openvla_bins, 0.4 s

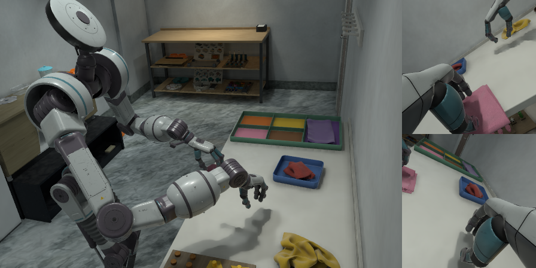R 216 275 1516, 14 86 50, 72 -43 55, 41, tips 21 27 153, 30 88 154, 6 88 155. L 52 163 1815, 32 88 36, -90 16 41, 51, tips 21 -22 153, 30 -94 155, 6 -94 155. Base. Camera 1024, -7 -89 -45

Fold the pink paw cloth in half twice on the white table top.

128 128 128 128 128 128 88 128 128 128 128 128 128 128 128 128 108 130 135 114 149 89 119 128 130 128 128 126 128 128 126 128 128 128 128
